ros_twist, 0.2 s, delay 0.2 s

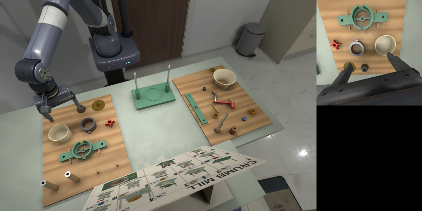R 539 -269 982, 2 0 -100, 20 -98 0, 100. Base. Camera 1039 -62 1582, -53 22 -82, 38 93 0

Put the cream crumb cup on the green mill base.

twist: {linear: {x: 0.035, y: -0.111, z: -0.080}, angular: {x: 0.01, y: 0.06, z: 0.07}}
gripper: {position: 0.100}
cmd_vel: {linear: {x: 0.000, y: 0.000}, angular: {z: 0.00}}
